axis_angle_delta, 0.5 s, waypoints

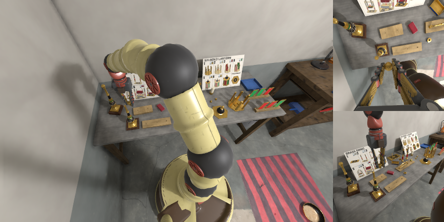R 596 103 308, 0 -1 -100, -46 -89 1, 22. Camera 40 156 916, 50 -30 -81, -50 -86 0

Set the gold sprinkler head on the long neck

position: 3.6 3.5 -1.5; rotation: 0.01 0.01 1.00 29.2; gripper: 1.7
